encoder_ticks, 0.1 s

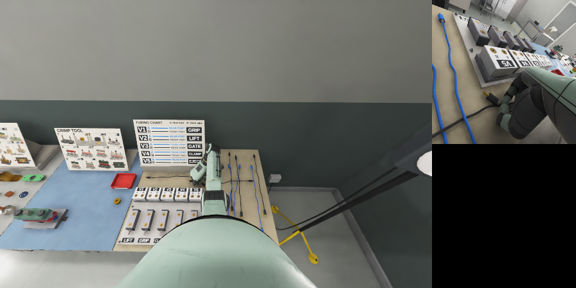R joints -2 30 54 31 -104 -123, 561 104 1, 1 0 -100, -60 80 0, 0, tips 23 47 129, 25 62 131, 8 52 81, -13 49 72. Torso joints 705. Base. Head 0 49. Camera 108 0 903, 66 0 -75, 0 -100 0
2029,2386,2661,2398,860,652,0,23,47,129,25,62,131,8,52,81,-13,49,72,705,0,0,2048,2049,2603

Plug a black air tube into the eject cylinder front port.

2029,2387,2660,2398,861,651,0,26,70,114,30,42,116,8,52,77,-13,50,69,705,0,0,2048,2050,2603
